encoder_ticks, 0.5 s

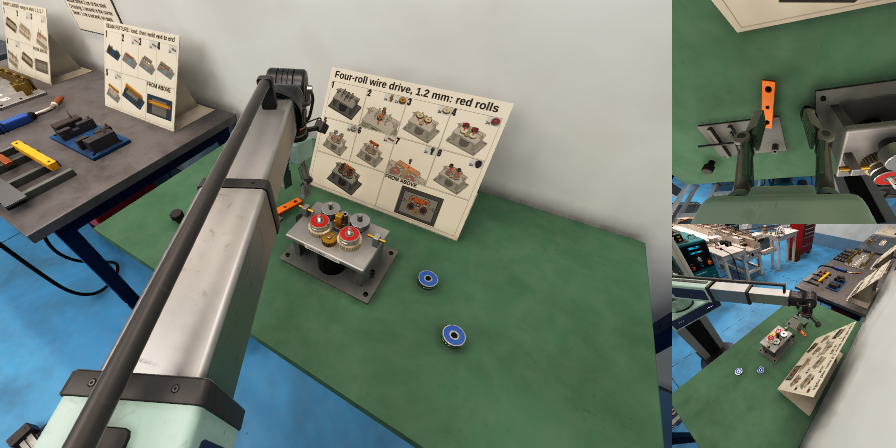R joints -27 92 186 186 2 -95 34, 775 384 79, -7 1 -100, -12 -99 -1, 49. Torso joints 650. Base. Camera 343 -3 546, 58 37 -72, 52 -85 -2
1738,3093,186,186,2076,969,2435,49,650,0,0,2048

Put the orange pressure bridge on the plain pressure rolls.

1727,3061,196,196,2086,995,2546,49,650,0,0,2048
